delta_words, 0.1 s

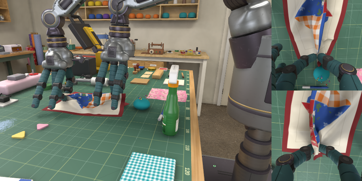R -343 307 849, 3 100 0, -17 1 -98, 1, tips 0 -16 231, 37 164 207, 0 13 234, -37 164 206. L -77 261 768, -6 100 2, 30 -1 95, 0, tips 0 17 233, 37 -124 233, 0 -11 235, -37 -124 233. Camera 336, 0 31 95, 100 0 0

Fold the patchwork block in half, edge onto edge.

R right 1 down 3 near 1 tipaway 0 close 1t500502501i500500500m500496501r500500501 L right 0t500474488i500500500m500537480r500500500
